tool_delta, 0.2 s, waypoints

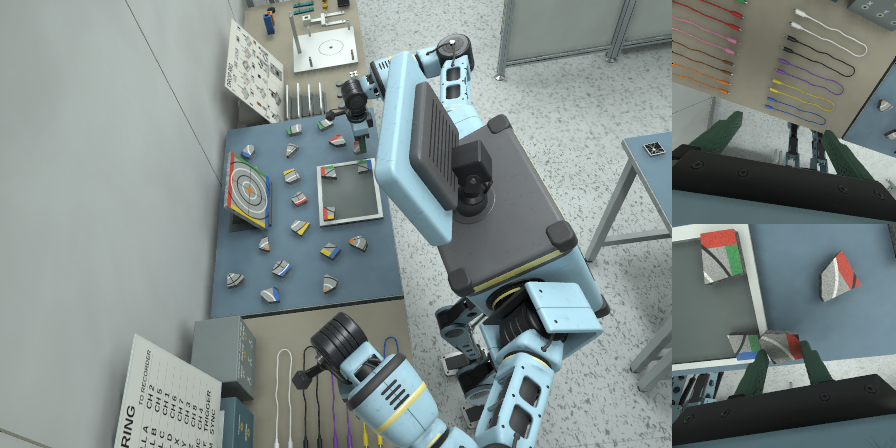R -102 1234 1208, 0 100 0, -17 0 98, 45. L -112 985 330, 1 100 0, -19 0 98, 110. Base. Camera 2158, -12 80 58, 99 15 0

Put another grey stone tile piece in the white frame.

R536458496500500458490 L501500500
